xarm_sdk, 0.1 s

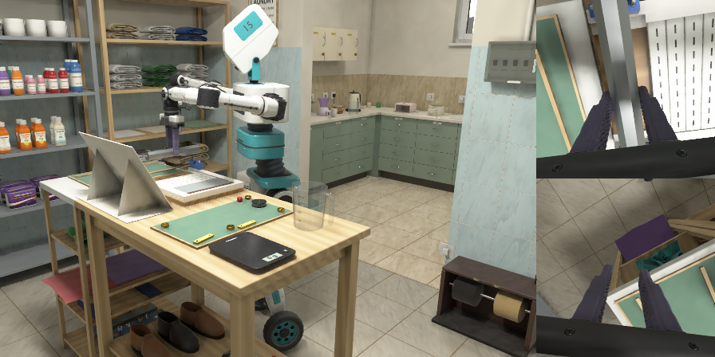R 379 -361 177, 0 -1 -100, 19 98 0, 38. L 460 36 144, 1 0 -100, -44 90 0, 37. Base. Camera 688 2078 572, -30 -92 -26, -95 31 1
right.set_servo_cartesian([378.8, -360.7, 177.2, -179.7, 0.2, 169.2])
right.set_gripper_position(252)
left.set_servo_cartesian([460.4, 36.1, 143.8, -179.8, 0.2, -153.8])
left.set_gripper_position(243)
base.move(0.0, 0.0, 0.0)

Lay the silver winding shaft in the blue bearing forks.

right.set_servo_cartesian([378.7, -361.0, 177.0, -179.7, 0.2, 169.2])
left.set_servo_cartesian([477.6, 44.6, 118.8, -179.8, 0.4, -153.8])
left.set_gripper_position(177)
